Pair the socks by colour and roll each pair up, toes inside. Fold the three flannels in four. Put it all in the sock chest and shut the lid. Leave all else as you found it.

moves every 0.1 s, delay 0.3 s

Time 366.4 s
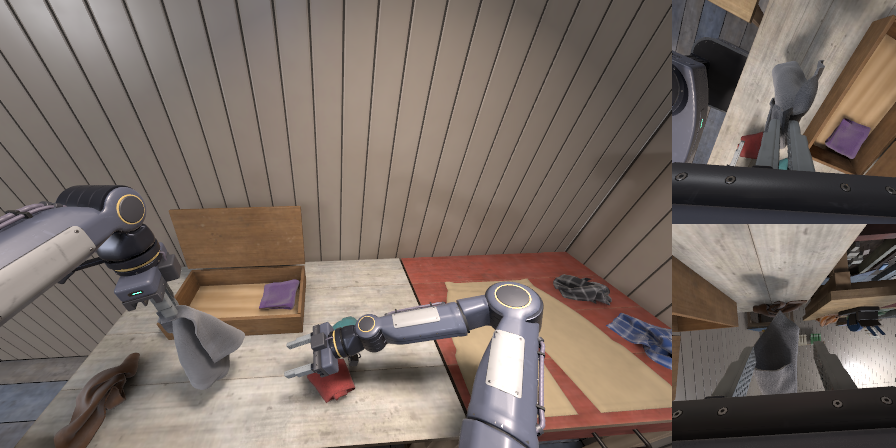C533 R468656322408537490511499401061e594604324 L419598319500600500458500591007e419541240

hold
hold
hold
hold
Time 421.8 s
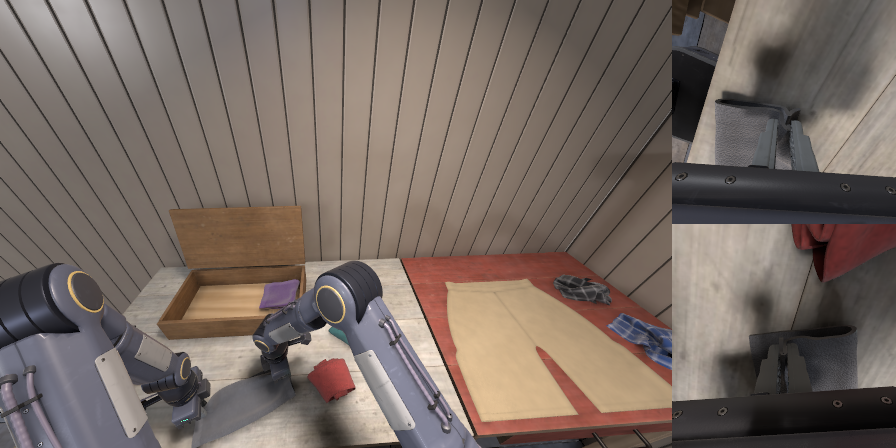C533 R459695330500600500541500409006e506577312 L408694307500600500459500591009e412559291

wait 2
L500500500500501501510
L500499500
L500496501500500500500
L500493500
L500494500
L501497499501500500491
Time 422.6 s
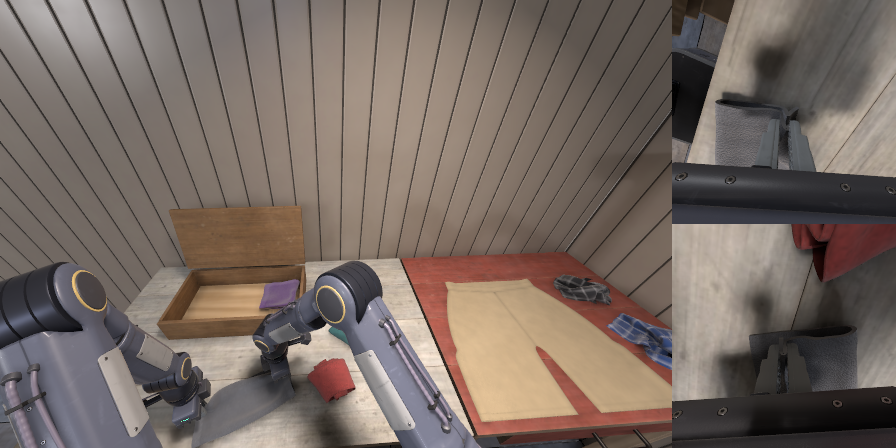C533 R459695330500600500541500409006e506577312 L408694307500600500460500592009e412559291

L502499498501500500491
L502499497500500500491
L502499497500500500491
L501499498500500500494
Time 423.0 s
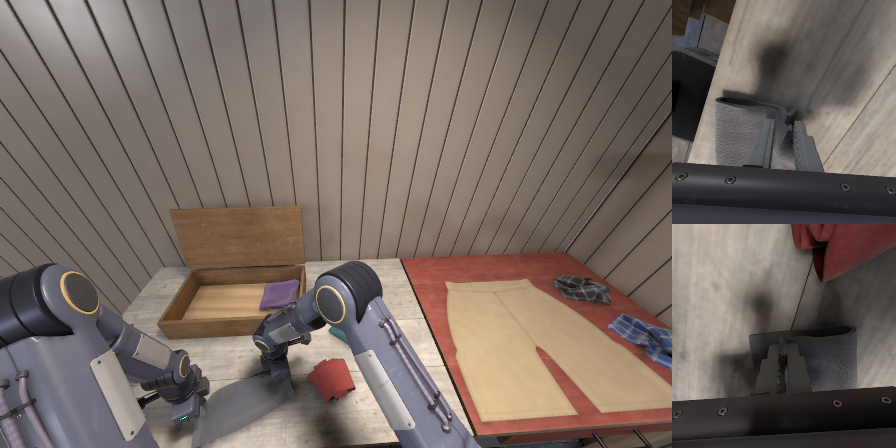C533 R459695330500600500541500409006e506577312 L408692307500600500459500591019e412557289

L501499499500500500494
L501499500500500500494
hold
hold
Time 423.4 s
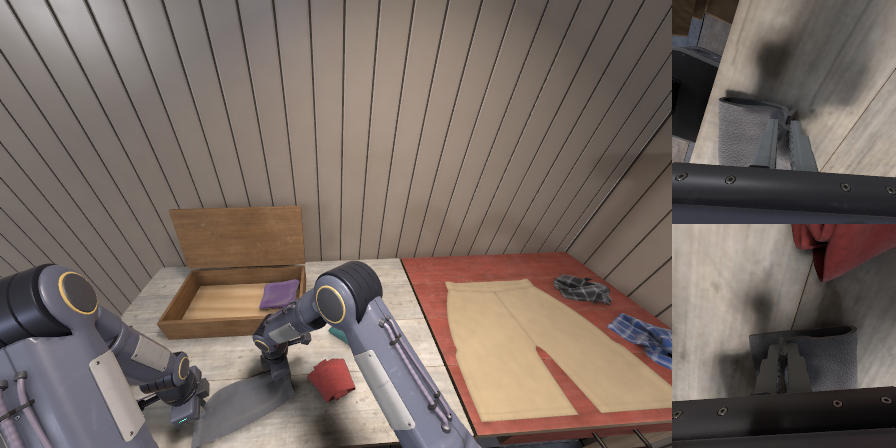C533 R459695330500600500541500409006e506577312 L408692306500600500459500591011e412557289

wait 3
R501496499 L501497499
R501493499 L501494499
R501489499 L501489500e507493495
R501486499 L502486501500501501500e508491493
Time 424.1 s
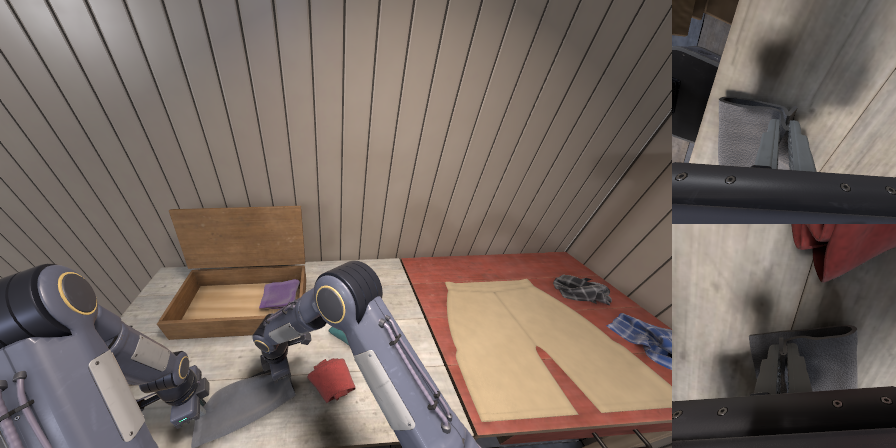C533 R459695330500600500541500409006e506577312 L408692306500600500459500591009e412557289

R501485499 L502486501e506491491
R501487498 L501488500
R500490499499500500500 L501491500
R500493499 L501494500
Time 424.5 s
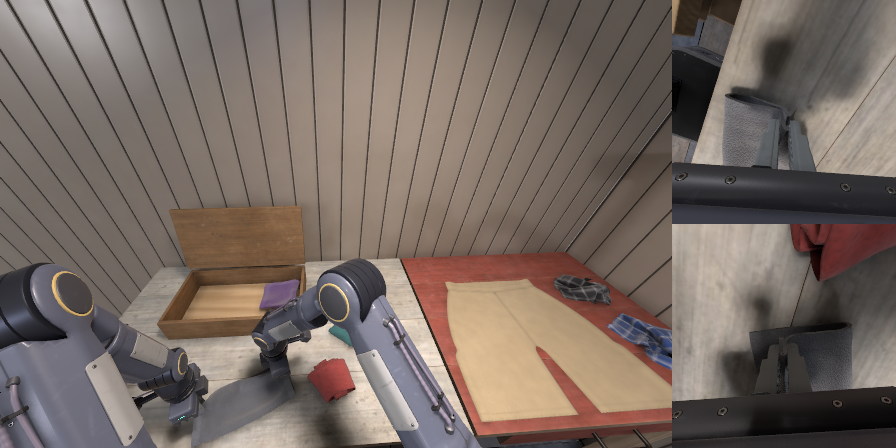C533 R459692330500600500541500409006e507574311 L409689307500600500460500591009e414554286

L501496500
hold
R501499499
hold
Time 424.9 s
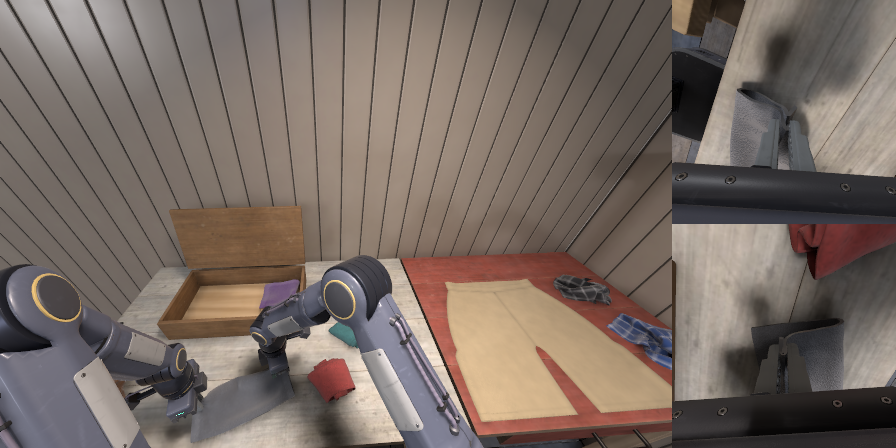C533 R458687330500600499541500409006e509572311 L409685307500600500460500592009e415552283

L501500500
R501501500 L501502500
R501502500 L500505500
R501505500 L500509500
R501506501501500500500 L500511501
